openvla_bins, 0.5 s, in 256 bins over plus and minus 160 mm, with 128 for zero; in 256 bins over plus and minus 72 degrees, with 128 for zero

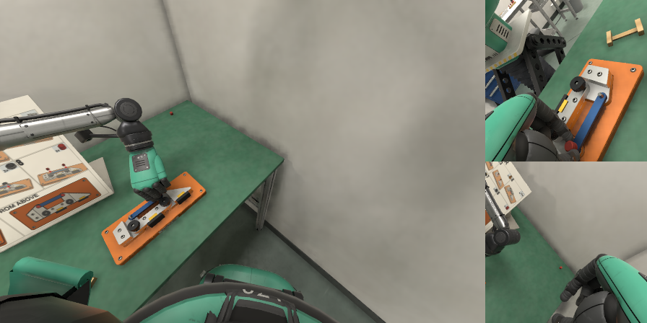R -43 -283 261, 2 63 78, -91 -32 28, 8, tips 15 31 125, 15 63 125, 6 43 74, -10 40 66, -21 39 59. L -241 90 455, 1 62 79, -30 -75 59, 3, tips 15 -34 124, 16 -59 126, 7 -45 63, -10 -43 57, -22 -41 52. Base. Camera 452, -2 -62 -78

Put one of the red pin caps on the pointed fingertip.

128 128 128 128 128 128 19 128 128 128 128 128 128 128 128 128 128 128 128 128 128 128 128 128 128 128 128 128 15 126 133 129 127 124 129 128 128 127 128 128 127 127 127 127 128 128 128
